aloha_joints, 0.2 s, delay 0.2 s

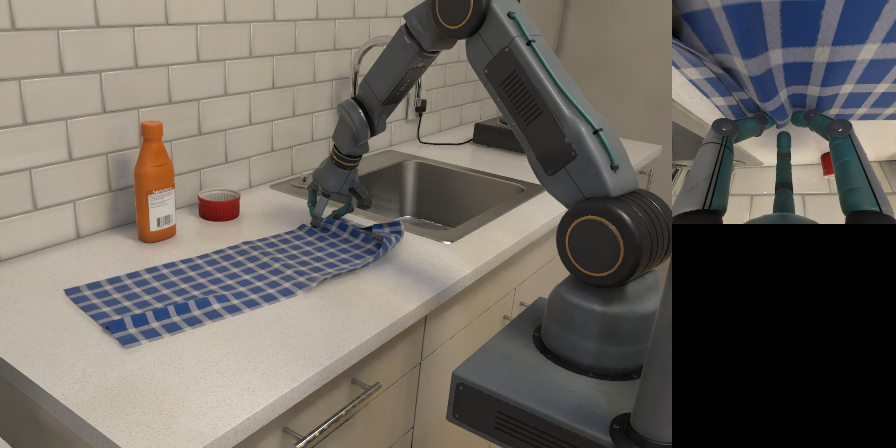R joints 11 40 100 -3 19 -67, 663 -119 932, 40 -7 -91, 61 76 21, 20, tips 0 -18 146, 15 9 147, -15 9 147. Torso joints 536. Camera -139 882 1412, 56 -74 -36, -78 -62 5
[0.199, 0.700, 1.741, -0.053, 0.323, -1.162, 0.14, 0.000, -0.018, 0.146, 0.015, 0.009, 0.147, -0.015, 0.009, 0.147, 0.536]

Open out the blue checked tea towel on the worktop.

[0.199, 0.696, 1.754, -0.048, 0.312, -1.162, 0.00, 0.000, -0.004, 0.140, -0.002, -0.001, 0.137, 0.001, -0.002, 0.137, 0.536]
